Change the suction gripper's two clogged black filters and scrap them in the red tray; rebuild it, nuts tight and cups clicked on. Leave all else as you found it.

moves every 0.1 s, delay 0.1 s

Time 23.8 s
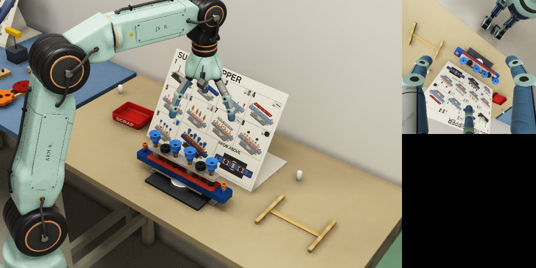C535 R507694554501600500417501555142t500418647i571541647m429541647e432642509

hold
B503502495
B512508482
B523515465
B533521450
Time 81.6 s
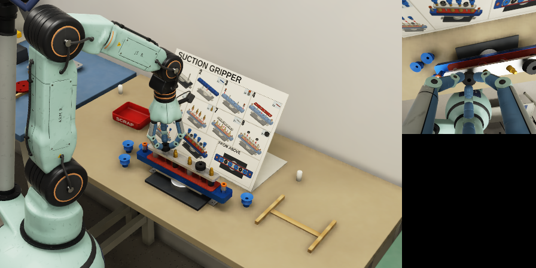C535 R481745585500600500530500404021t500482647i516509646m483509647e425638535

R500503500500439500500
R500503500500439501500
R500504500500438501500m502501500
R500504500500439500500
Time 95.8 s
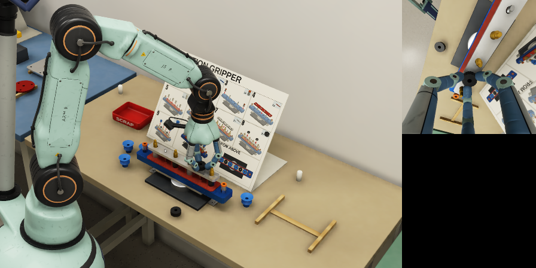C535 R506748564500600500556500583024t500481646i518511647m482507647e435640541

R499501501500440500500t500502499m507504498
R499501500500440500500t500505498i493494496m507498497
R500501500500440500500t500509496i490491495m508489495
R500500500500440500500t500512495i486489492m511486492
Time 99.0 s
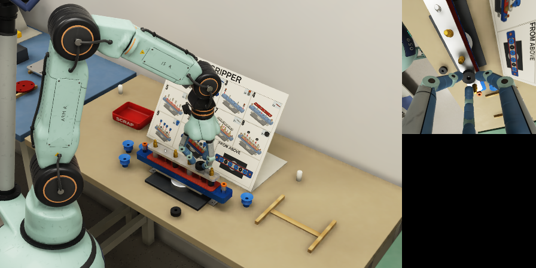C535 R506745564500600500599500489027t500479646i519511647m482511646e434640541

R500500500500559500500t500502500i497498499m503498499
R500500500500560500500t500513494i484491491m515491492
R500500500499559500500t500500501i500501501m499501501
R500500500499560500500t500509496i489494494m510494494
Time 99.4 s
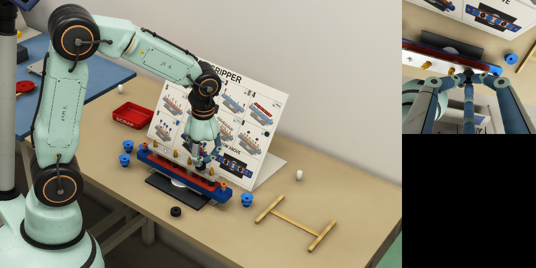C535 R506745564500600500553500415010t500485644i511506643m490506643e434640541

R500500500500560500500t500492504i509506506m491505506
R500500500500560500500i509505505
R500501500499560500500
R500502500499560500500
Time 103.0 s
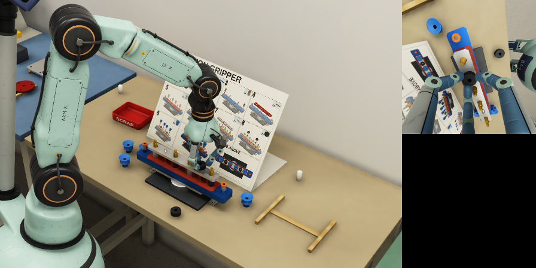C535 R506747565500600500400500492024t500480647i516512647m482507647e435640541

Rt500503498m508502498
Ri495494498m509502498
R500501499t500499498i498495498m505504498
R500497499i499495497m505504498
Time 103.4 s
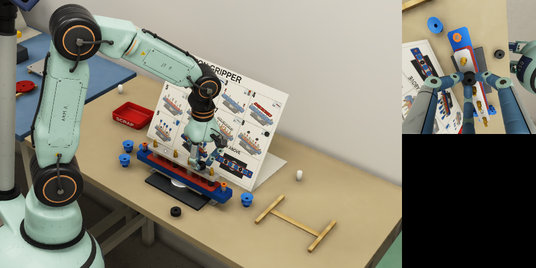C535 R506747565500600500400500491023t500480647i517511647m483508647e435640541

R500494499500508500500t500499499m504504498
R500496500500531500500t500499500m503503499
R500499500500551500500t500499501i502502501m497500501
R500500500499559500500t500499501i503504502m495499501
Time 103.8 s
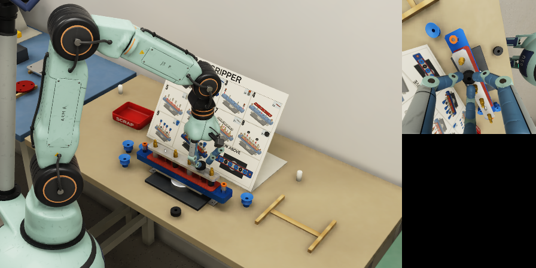C535 R506745564500600500401500511021t500479645i516506644m487513645e434640541

R500500500499560500500i503504502m495498501
R500500500500561500500
R500500500500559500500
R500500500500560501500
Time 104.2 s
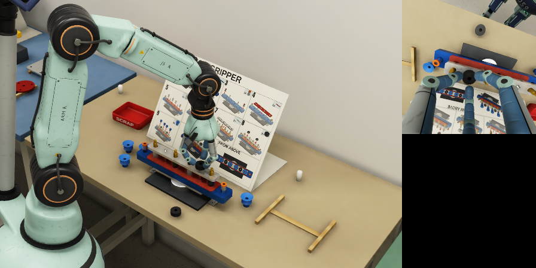C535 R506745564500600500446500584027t500478646i518510646m482511646e434639541

R500500501500559501500
R500500500499559500500
R500500500499560500500
R500500500500560500500
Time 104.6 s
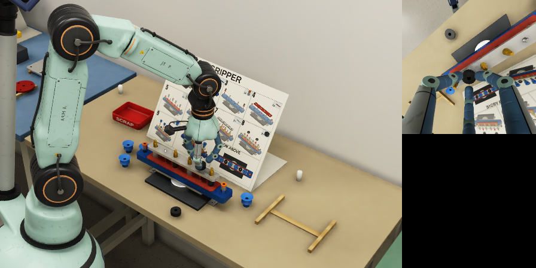C535 R506745564500600500533500595027t500478646i519511646m482511646e434640541

R500500500500560500500
R500500500499560500500
R500500500499560500500
R500500500500560500500
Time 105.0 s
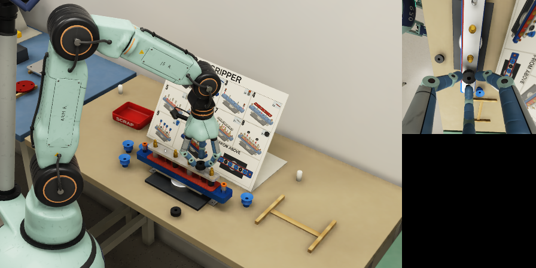C535 R506745564500600500594500533027t500478646i519511646m482511646e434640541

R500500500500560500500t500502500i498499500m501499500
R500500500500559500500t500512495i486492493m514492493
R500500500500560500500t500502499i497499499m502499499
R500500500500560500500t500513494i484491491m516491491
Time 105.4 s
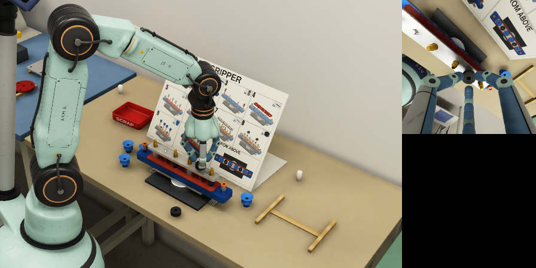C535 R506745564500600500585500447020t500482646i516509645m484509645e434640541

R500500500500559500500t500499501i501501501m499501501
R500500500499559500500t500508497i490494495m510494495
R500500500499560500500t500492505i509505506m491505506
R500500500500560500500t500493504
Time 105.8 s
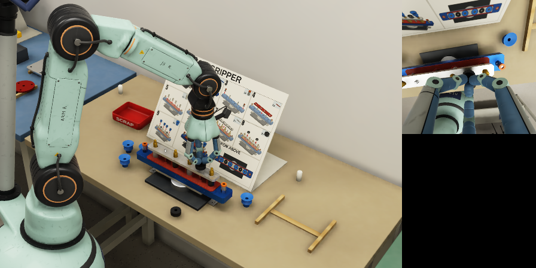C535 R506745564500600500501500400001t500489643i507504641m493504641e434640541

R500501500500561500500
R500502500499560500500
R500504500499551500500i502502501
R500506500500527500500i501501500m497500501
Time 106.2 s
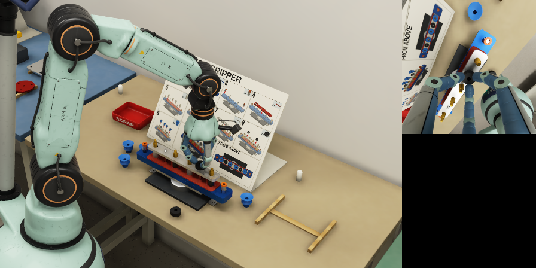C535 R506745564500600500429500430019t500482647i515508647m486509646e434640541

R501508501500499500500m496500502
R501507500500469500500m495500503
R501507500500448500500m494500504
R501506500500440500500t500500499m494502504
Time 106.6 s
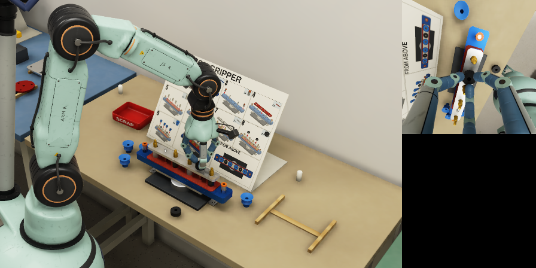C535 R506745564500600500426500432019t500481647i516509647m487508644e434640541

R501506500500438499500m494503504
R501506500501438499500m494504505
R501506500501439500500m494505505
R501507500500439500500m493506506
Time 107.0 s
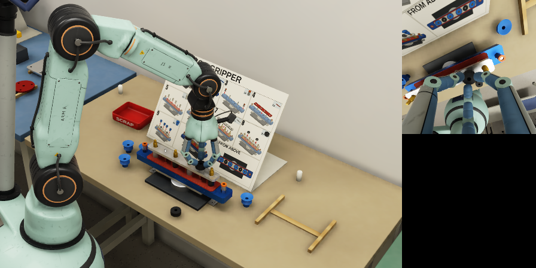C535 R506745564500600500506500400019t500481646i516510647m485506644e434640541

R501507500501439499500m493508506
R501507500501440500500m493509506
R501507500501439500500m492510506
R501507501501439500500m491511507
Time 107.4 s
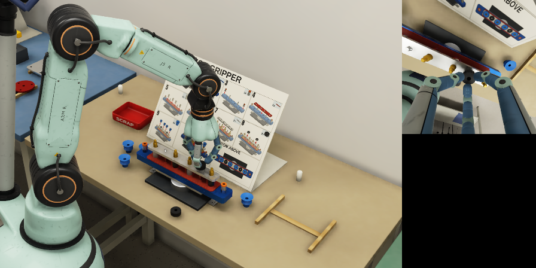C535 R506745564500600500582500442019t500481646i516509647m486505644e434640541

R500507501501438500500m491512507
R500507501501439501500m490513507
R501507501501439501500m489513507
R501508501501439501500m489514507
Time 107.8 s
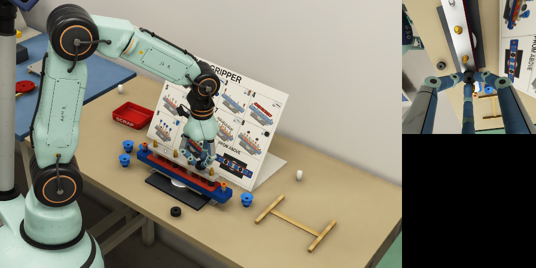C535 R506745564501600500596499529019t500481646i516509647m486506645e434640541

R500508501501438501500m488514507
R500508501500438501500m487515507
R500508501500440501500m486516507
R500508501500438501500
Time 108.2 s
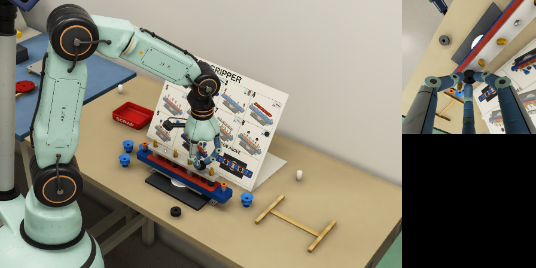C535 R506745564501600500538500593018t500481646i516509647m487507645e434639541

R500508501500439501500m485516507
R499508501500439501500m484516507
R499508501500438501500m483517507
R499508501499439501500m483517507
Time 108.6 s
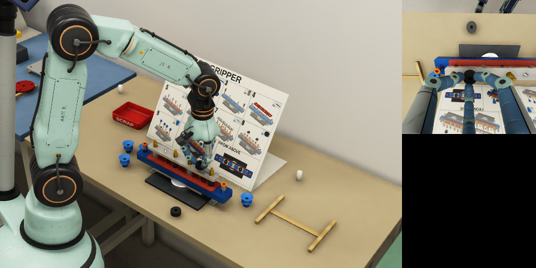C535 R506745564501600501451500587019t500481646i516510647m487507645e434639541

R499508501499439501500m482517507
R499508501499439501500m482517507
R498508500499448501500m481517507
R498508500499470501500
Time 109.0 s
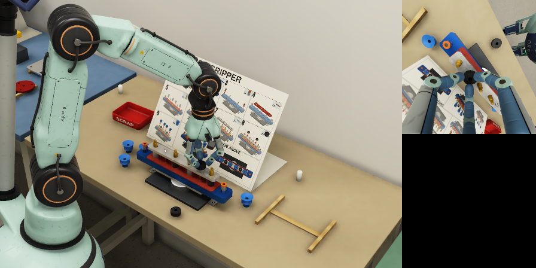C535 R506745564501600501400501506020t500481646i516510647m486509646e434640541

Rm481517507
hold
Rm480517507
R498507500t500497501i503502500m476519506
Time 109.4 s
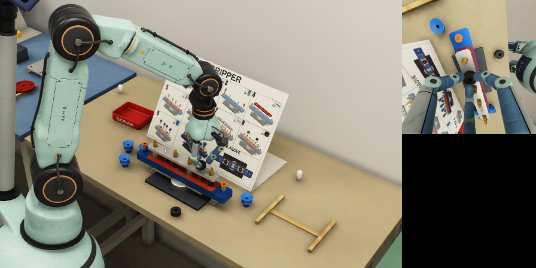C535 R506745564500600501400500490020t500481646i516509647m486509646e434640541

R498503500m475519506
R497500500499509500500m475520506
R499499500499531500500t500499500m495502500
R500498500500550500500m509492498
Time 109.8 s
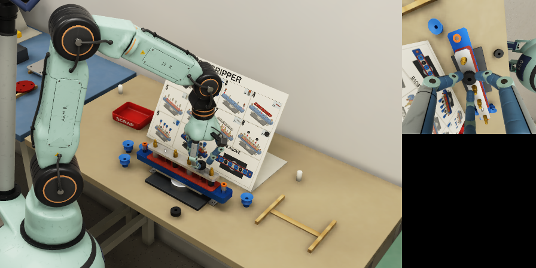C535 R506745564500600500400500496041t500479647i519511647m465525652e434640541

R500499500500559500500m515487496
R500500500499560500500m513490496
R500500500499560500500m508493497
R500500500499559500500
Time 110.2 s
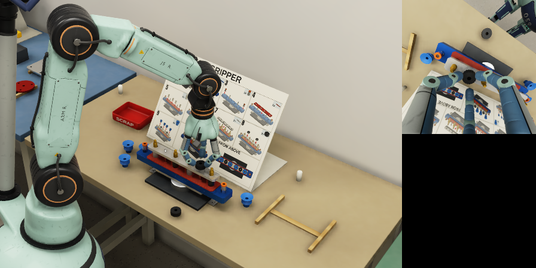C535 R506745564500600500429500571031t500478647i519511647m477515648e434639541

R500500500500560500500
R500500500500561500500
R500500500500559500500
R500500500500560501500
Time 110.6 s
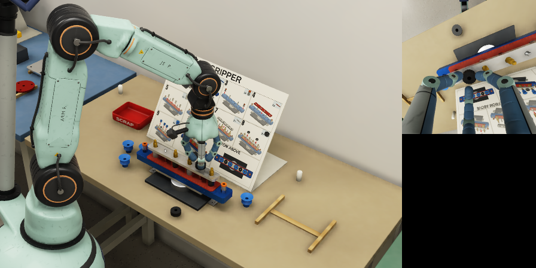C535 R506745564500600500510500599028t500478647i519511647m480511647e433639541

R500500500500559501500
R501500500499560500500
R500500500499560500500
R500500500500560500500
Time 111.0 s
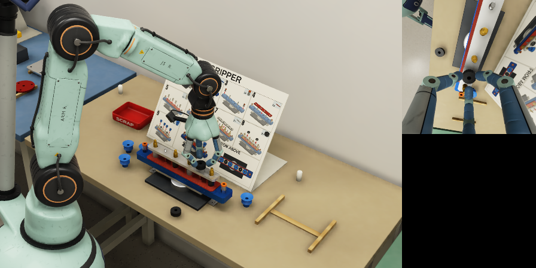C535 R506744564500600500585500553028t500478647i519511647m480511647e434639541

R500501500500560500500
R500501500500559500500t500502499i497498499m503498499
R500500500499560500500t500511496i487492494m514492494
R500499500499560500500t500503499i496497498m505498498
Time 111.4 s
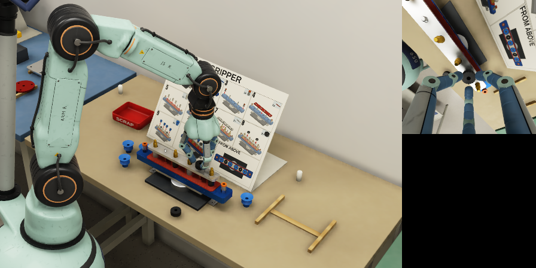C535 R506745564500600500594500467027t500479647i519511647m481511647e434640541

R500500500500559500500t500512495i485491492m515491492
R500500500500560500500t500499501i501501501m500500501
R500500500500560500500t500507497i492496496m509495496
R500500500499560500500t500493504i509505505m491506505
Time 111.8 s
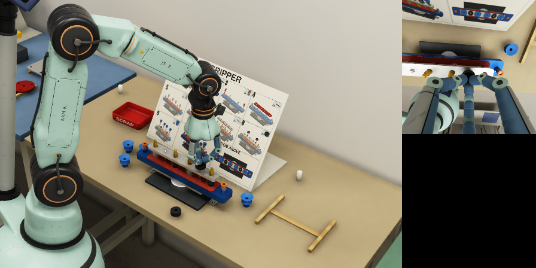C535 R506745564500600500533500406002t500489643i507504641m493504642e434640541

R500500500499560500500m492505504
R500501500500560500500
R500502500500560500500
R500504500499550500500
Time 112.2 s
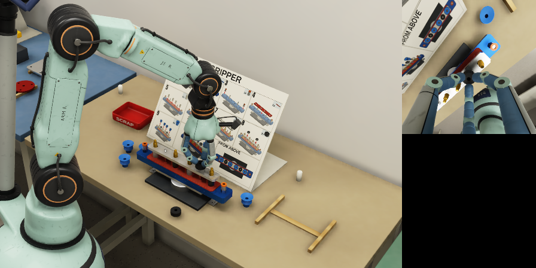C535 R506745564500600500447500415018t500483647i515508646m486508646e434640541

R500506501499527500500m497500501
R500507501500499500500
R501507500500469500500m495499503
R501506500500448500500m494500504
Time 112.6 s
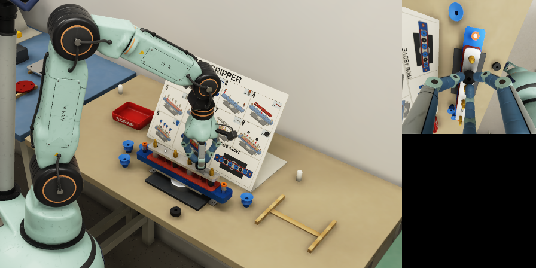C535 R505745564500600500417500445018t500482647i516509646m488509644e434640541

R501506500500440500500m494502504
R501506500501439499500m494503505
R501506500501439499500m493504505
R501506500500439500500t500499499m493505505
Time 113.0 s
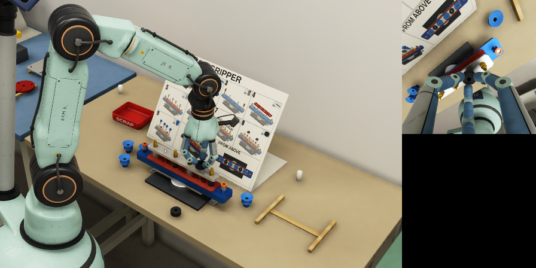C535 R506745564500600500494500400019t500482647i516509646m486506644e434640541

R501507500500438500500i500500501
R501507500501438500500m493507506
R500507500501438500500t500500501m492508506
R501507500501439500500m492510506
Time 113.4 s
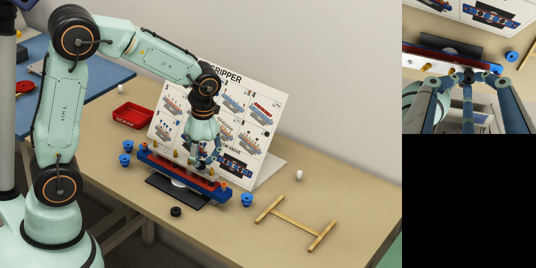C535 R506745564500600500567500426019t500481646i516509647m486505644e434640541

R501507500501439500500m491511506
R500507500501439500500m491512507
R500507501501438501500m490512507
R501507501501439501500m489513507
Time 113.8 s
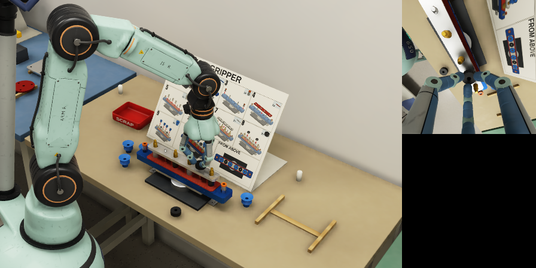C535 R506745564501600500600499506019t500481647i516509647m486505645e434639541

R501508501501439501500m489513507
R500508500500440501500i500500499m488514507
R500508501500439501500m487515507
R500508501501439501500i499499499m486515507
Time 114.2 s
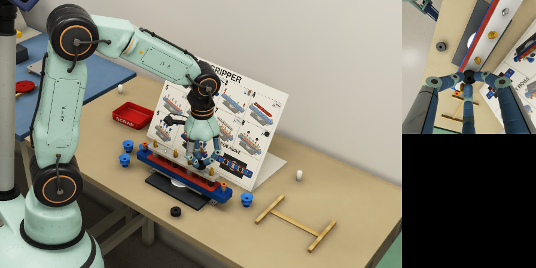C535 R506745564501600500557500582019t500481647i517510647m487506645e434639541

R500508501501438501500m486516507
R500508501500439501500m485516507
R500508501499438501500m484516507
R499508501499439501500m484517507
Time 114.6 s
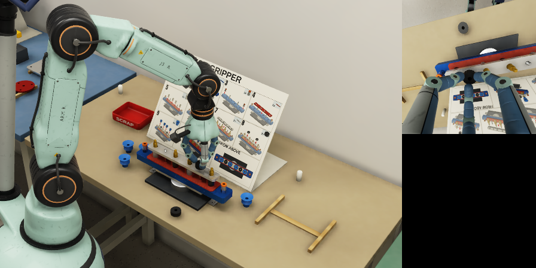C535 R506745564501600501471500596019t500481647i516510646m487507645e434639541

R499508501500439501500m483517507
R499508501500439501500m483517507
R499508501499439500500m482517507
R498508500499449500500m482517507
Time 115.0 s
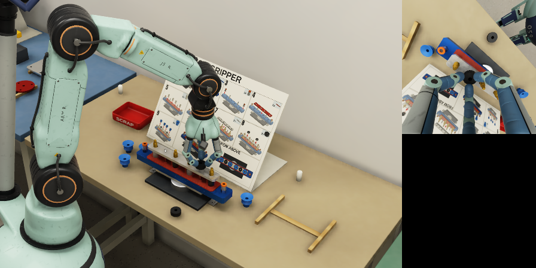C535 R506745564501600501407500537019t500481647i516509646m486508645e434640541

R498508500499471501500m481517507
hold
Rm481517507
Rm480517507
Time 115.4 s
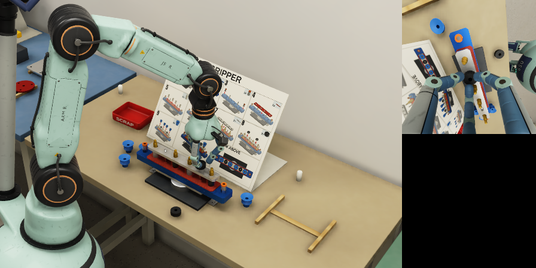C535 R506745564500600501400500491020t500481647i516509646m486509646e434640541

R498507500t500497499i503502500m476519506
R498502500m475520506
R497500500499508500500m475520506
R499499500499531500500t500499500m495502500
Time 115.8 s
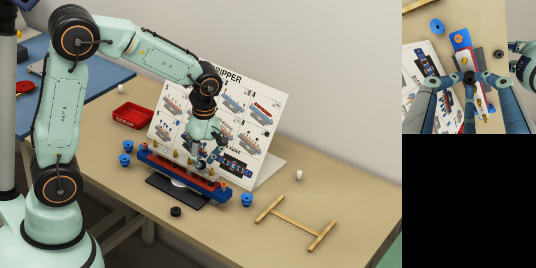C535 R506745564500600500400500491032t500479646i518510646m475518650e434640541

R500499500499551500500m510491497
R500500500499558500500m516486496
R500500500500560500500m512490496
R500499500500559500500m508494497
